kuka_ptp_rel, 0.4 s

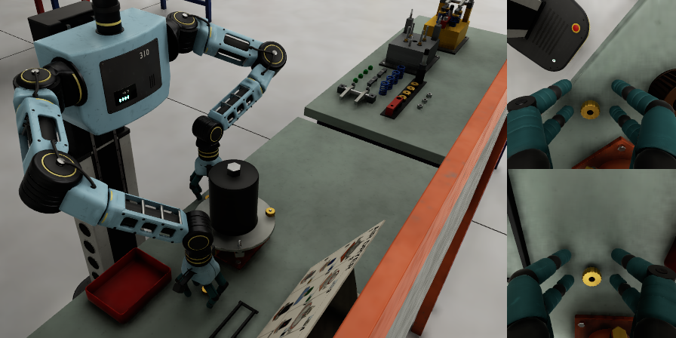R joints 83 39 -116 85 -91 57 42, 491 -200 22, -1 6 -100, -100 -8 0, 46, tips 18 -31 132, 19 31 131, -19 32 131, -19 -31 131. L joints 70 42 -116 129 -130 70 138, 269 106 20, 3 -4 -100, 77 64 0, 46, tips 19 31 131, 19 -31 131, -19 -31 131, -19 32 131. Torso joints 732. Base. Camera 971 -743 953, -43 67 -61, 83 56 3

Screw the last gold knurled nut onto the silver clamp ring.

R: PTP_REL {A1 -0.05, A2 0.04, A3 0.02, A4 -0.03, A5 -0.02, A6 -0.02, A7 -0.05}
R: GRIP(46.8)
R: SET_middle({middle_x 0.0, middle_y -8.1, middle_z 0.0})
R: SET_ring({ring_x 0.0, ring_y 8.4, ring_z 0.0})
L: PTP_REL {A1 -0.06, A2 -0.01, A3 0.02, A4 -0.07, A5 -0.02, A6 -0.03, A7 -0.04}
L: GRIP(46.1)
